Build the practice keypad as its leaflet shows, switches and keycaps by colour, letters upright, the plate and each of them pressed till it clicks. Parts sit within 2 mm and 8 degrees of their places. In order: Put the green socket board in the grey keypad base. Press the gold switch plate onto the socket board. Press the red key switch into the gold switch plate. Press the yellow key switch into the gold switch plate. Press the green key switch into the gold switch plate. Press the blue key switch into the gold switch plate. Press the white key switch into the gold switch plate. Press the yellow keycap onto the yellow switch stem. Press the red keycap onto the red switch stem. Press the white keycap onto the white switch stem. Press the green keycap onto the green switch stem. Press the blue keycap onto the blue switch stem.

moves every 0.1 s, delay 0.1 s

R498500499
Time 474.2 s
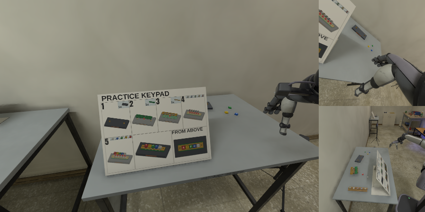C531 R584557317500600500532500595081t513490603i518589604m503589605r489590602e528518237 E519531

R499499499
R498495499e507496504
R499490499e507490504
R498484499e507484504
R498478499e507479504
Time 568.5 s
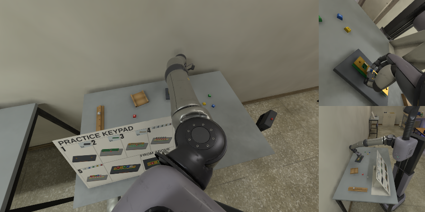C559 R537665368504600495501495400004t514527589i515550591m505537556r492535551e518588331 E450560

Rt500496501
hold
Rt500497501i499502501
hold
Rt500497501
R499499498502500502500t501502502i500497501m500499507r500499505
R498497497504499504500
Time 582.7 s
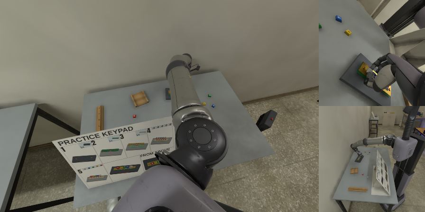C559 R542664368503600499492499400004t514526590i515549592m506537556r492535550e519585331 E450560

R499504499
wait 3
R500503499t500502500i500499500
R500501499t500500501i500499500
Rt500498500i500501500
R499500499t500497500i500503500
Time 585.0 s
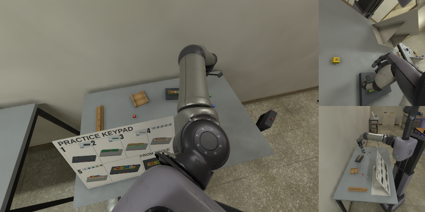C559 R557655358501600499431500428017t514519591i514560592m506536562r492534555e530570332 E450560

R534501478500544500500
R531510480501541501500
R526521482501535500500
R518529488501524500500
R509530494
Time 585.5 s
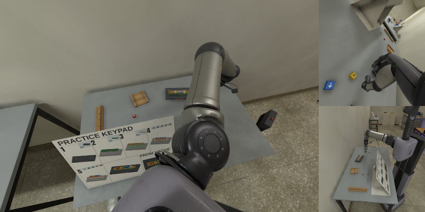C559 R570657350500600500402500479017t514519591i514560592m506536562r492534555e543568329 E450560

R503521498
R500511499
hold
hold
hold
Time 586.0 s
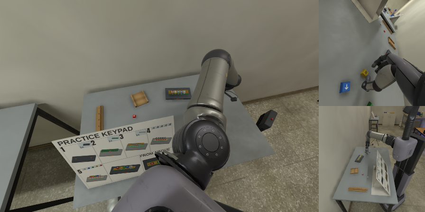C559 R573665349500600500401500490017t514519591i514560592m506536562r492534555e548572328 E450560

R499505500500499500500t501503500i501497500
R499511500t500502499i500497499
R499515500t500502500i500497500
R499514500t500502499i500498499
R499509499t501505498i501494498m500500498r500500498
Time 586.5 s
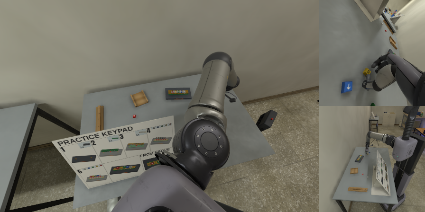C559 R573669349500600500401500489013t514521590i514557591m506536562r492534555e550574327 E450560

Rt500500499i500499500m500500501r500500501
R499501499t500503499i500496499m500500499r500500499
Rt500498501i499503501m500500501r500500501
hold
Rr500500501
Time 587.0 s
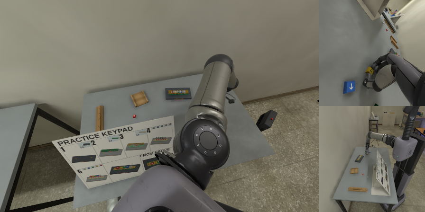C559 R573671349500600500401500489009t514524590i515554591m506536561r492534555e551575326 E450560

Rt500504501i500496501
Ri500496501
Ri500495500
Rt500503500i500495500
Rt500499499i500498499
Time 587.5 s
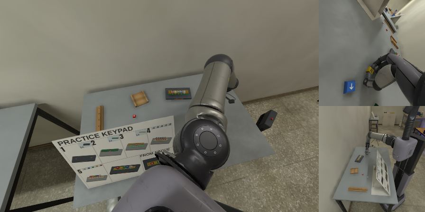C559 R573671349500600500401500489006t514526591i515553592m506536562r492534555e551575326 E450560

Rt501501498i501496498m500500498r500500498
Rt501503497i501496497m500500497
Rt501505498i501495498r500500497
Rm500500497
Rm500500497r500500498
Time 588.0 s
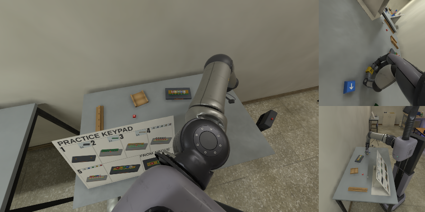C559 R573671349500600500401500489006t515525590i515551591m506536559r492534553e551575326 E450560

Rr500500498
Rm500500497r500500498
hold
Rm500500498r500500498
hold
R499496500m500501498r500501498
R499491500
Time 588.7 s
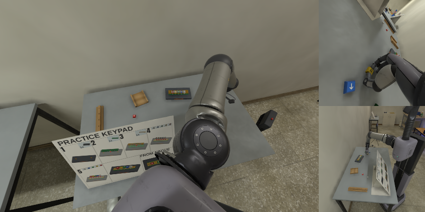C559 R573671349500600500401500489006t515525590i515551592m506537554r492534549e551575326 E450560

R499479499
R497467500500501500500
R490458503499509500500r500501499e476470507
R480457508500520500500
R469467513500533500500
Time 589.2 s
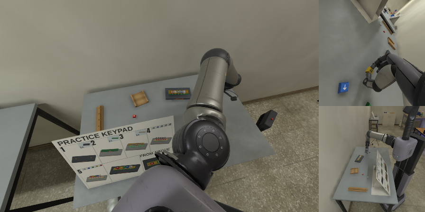C559 R572662349500600500400500491007t515525590i515551592m506538553r492535548e546570328 E450560

R461481516500542500500
R457492518500547500500
R455497519500550500500
R454499519500550500500
R453499519500551501500
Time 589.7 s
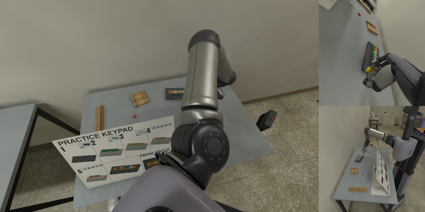C559 R558655356500600500410500544007t515525590i515551592m506538553r492536547e533557330 E450560

R453499519500550500500
R453499519500550500500
R454499519500550500500
R456500517500548500500t500506498i501495498r500501500
R464508513500540500500
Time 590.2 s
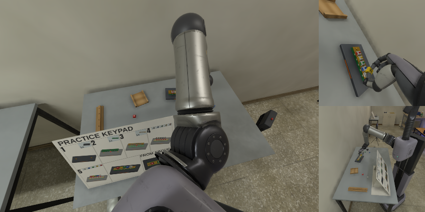C559 R539655364500600500460500591006t515525590i515550592m506538553r492536547e519546327 E450560

R474517508500529500500
R485517504
hold
hold
R499499499500501500500
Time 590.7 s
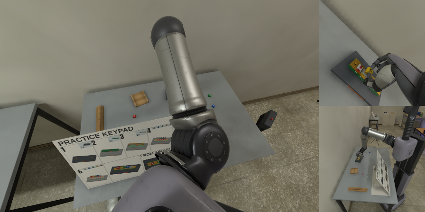C559 R529659368500600500497500600006t514525591i516550592m506538553r492537547e507549326 E450560

R499499499
hold
hold
R500501499500503500500
R500503499500505499500
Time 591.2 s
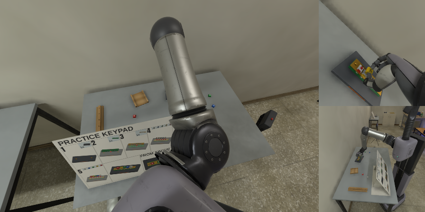C559 R529660368500600500498500600006t514525591i515550592m506538553r492537547e507549326 E450560

R500505499501505499500
R499506499
R499507499
R500507499500501500500
R500506499
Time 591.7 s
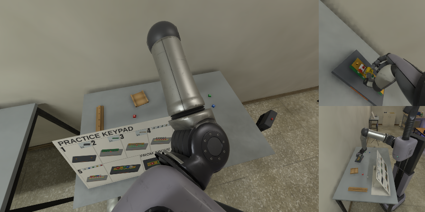C559 R529662368501600500503500600006t514525591i515550592m506538553r492537547e505551326 E450560

R500506499
hold
hold
hold
R500499499t501504498i500496498
R500497499t500501500i500499500
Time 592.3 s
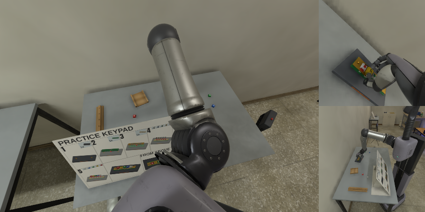C559 R529663369501600500504500600006t514525590i515551592m506538553r492537547e505553327 E450560

R500496499t500499500i500501500
R499493499t500498500i500502500
R498485498500499500500t500496500i500504500
R494477496500496500500t500495500i500505500
R480475487500486500500i499507500m500499504r500498503
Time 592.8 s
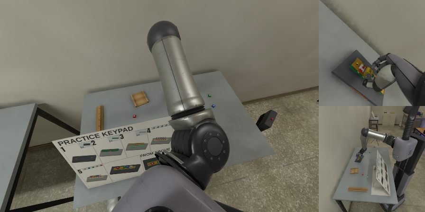C559 R529661368501600500503500600011t514522591i515553592m506538553r492537547e505551326 E450560

R464479477500474500500m500499506r500499504
R450487468500464500500m500499506r500499504
R443493463500458500500m500500505r500499505
R440497461500456500500m500500504
R439499460500455501500r500499503
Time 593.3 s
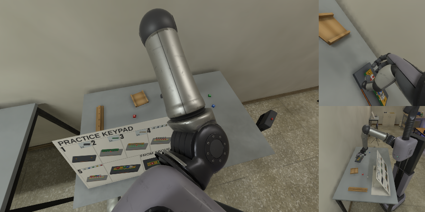C559 R513654358501600500464500593016t514519591i514560592m506536560r492534553e501543322 E450560

R439500460499455501500
R438500460499455501500r500500501
R438500460499454500500
R438499460500454500500e472499482
R439499460500455500500e472500481
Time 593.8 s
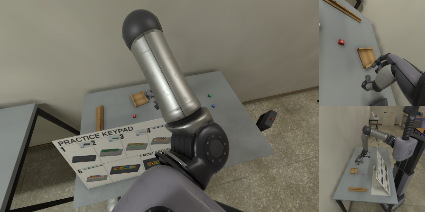C559 R489654343501600500416500554016t514519591i514560592m506536562r492534555e492541317 E450560

R440501460499456501500e472502481
R445510464499459501500
R453520469499465501500
R468528479500476500500
R483530488
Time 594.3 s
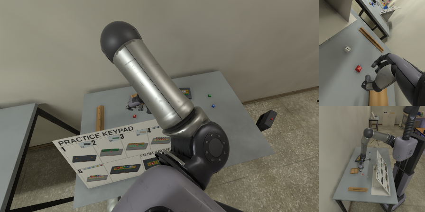C559 R467658329500600500400500500016t514519591i514560592m506536562r492534555e481544310 E450560

R494523495
hold
hold
hold
hold
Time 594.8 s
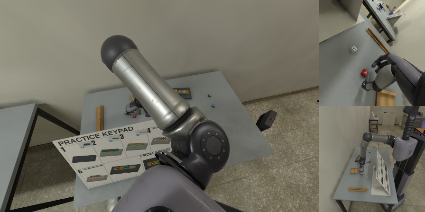C559 R464665327500600500400500493016t514519591i514560592m506536562r492534555e478551311 E450560

R500505499t500502500i500499500
R500511500500499500500t500503499i500497499
R500515500t500502500i500497500
R500514500t500503499i500496499
R500510499t500501500i500499500
Rt500502499i500497499
